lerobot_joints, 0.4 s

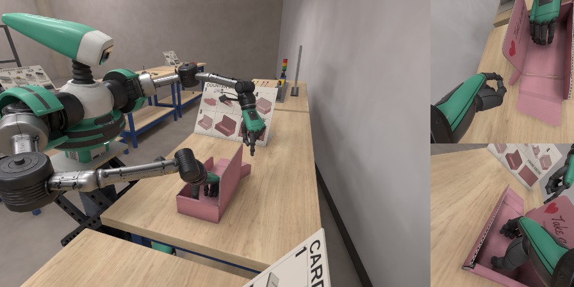R joints 87 42 -85 85 110 -60 -51, 537 -86 17, 0 1 -100, 8 100 1, 58, tips 15 10 124, 22 82 125, 4 83 125, -13 84 122, -28 85 109. L joints 113 37 -107 69 112 -63 -21, 624 184 110, -14 15 -98, -66 73 20, 0, tips 33 -78 95, 29 -110 121, 5 -40 63, -10 -37 58, -22 -37 55. Torso joints 225. Base. Camera 771 -630 497, -30 85 -43, 95 32 -1
{"right_j1.pos": 86.7, "right_j2.pos": 41.8, "right_j3.pos": -85.1, "right_j4.pos": 84.7, "right_j5.pos": 109.7, "right_j6.pos": -60.0, "right_j7.pos": -51.0, "right_grip.pos": 60, "right_thumb_x.pos": 15.3, "right_thumb_y.pos": 9.8, "right_thumb_z.pos": 124.1, "right_index_x.pos": 21.7, "right_index_y.pos": 82.2, "right_index_z.pos": 125.2, "right_middle_x.pos": 3.7, "right_middle_y.pos": 82.9, "right_middle_z.pos": 124.8, "right_ring_x.pos": -12.6, "right_ring_y.pos": 83.5, "right_ring_z.pos": 121.7, "right_little_x.pos": -27.5, "right_little_y.pos": 85.2, "right_little_z.pos": 109.3, "left_j1.pos": 112.9, "left_j2.pos": 37.4, "left_j3.pos": -107.4, "left_j4.pos": 69.1, "left_j5.pos": 112.4, "left_j6.pos": -62.5, "left_j7.pos": -20.8, "left_grip.pos": 0, "left_thumb_x.pos": 33.1, "left_thumb_y.pos": -77.9, "left_thumb_z.pos": 95.0, "left_index_x.pos": 28.6, "left_index_y.pos": -109.6, "left_index_z.pos": 121.5, "left_middle_x.pos": 5.4, "left_middle_y.pos": -40.3, "left_middle_z.pos": 63.5, "left_ring_x.pos": -10.2, "left_ring_y.pos": -37.3, "left_ring_z.pos": 58.3, "left_little_x.pos": -22.1, "left_little_y.pos": -37.1, "left_little_z.pos": 54.7, "t1.pos": 225.4, "forward.pos": 0.0, "left.pos": 0.0, "turn_left.pos": 0.0}

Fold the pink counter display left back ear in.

{"right_j1.pos": 85.5, "right_j2.pos": 41.4, "right_j3.pos": -85.4, "right_j4.pos": 83.6, "right_j5.pos": 109.7, "right_j6.pos": -59.3, "right_j7.pos": -52.3, "right_grip.pos": 60, "right_thumb_x.pos": 14.9, "right_thumb_y.pos": 10.9, "right_thumb_z.pos": 124.1, "right_index_x.pos": 20.0, "right_index_y.pos": 83.1, "right_index_z.pos": 125.2, "right_middle_x.pos": 4.7, "right_middle_y.pos": 82.8, "right_middle_z.pos": 125.8, "right_ring_x.pos": -12.6, "right_ring_y.pos": 83.7, "right_ring_z.pos": 121.7, "right_little_x.pos": -27.5, "right_little_y.pos": 85.2, "right_little_z.pos": 109.4, "left_j1.pos": 110.0, "left_j2.pos": 35.7, "left_j3.pos": -106.9, "left_j4.pos": 67.0, "left_j5.pos": 111.9, "left_j6.pos": -60.9, "left_j7.pos": -22.2, "left_grip.pos": 0, "left_thumb_x.pos": 33.2, "left_thumb_y.pos": -78.1, "left_thumb_z.pos": 95.0, "left_index_x.pos": 28.6, "left_index_y.pos": -110.5, "left_index_z.pos": 120.9, "left_middle_x.pos": 5.4, "left_middle_y.pos": -40.3, "left_middle_z.pos": 63.4, "left_ring_x.pos": -10.3, "left_ring_y.pos": -37.3, "left_ring_z.pos": 58.2, "left_little_x.pos": -21.7, "left_little_y.pos": -37.0, "left_little_z.pos": 55.1, "t1.pos": 224.7, "forward.pos": 0.1, "left.pos": 0.0, "turn_left.pos": 0.0}
